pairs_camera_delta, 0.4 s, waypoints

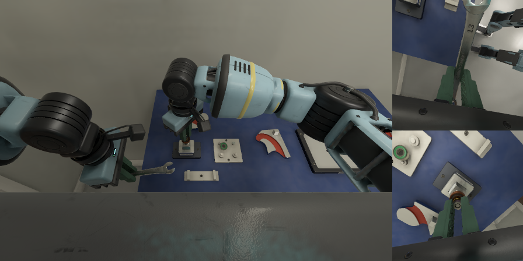R -33 13 544, -1 58 81, -64 62 -45, 13. L -160 107 427, 21 56 80, 7 81 -58, 12. Base. Head 0 54. Camera 552, 0 -59 -81

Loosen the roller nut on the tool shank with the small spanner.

R: position x=+0 y=-2 z=-2 rotation rx=+0.0 ry=+0.1 rz=+0.1 grip=-4 | L: position x=+0 y=+0 z=+0 grip=-12 | head pan=+0.0 tilt=-0.1
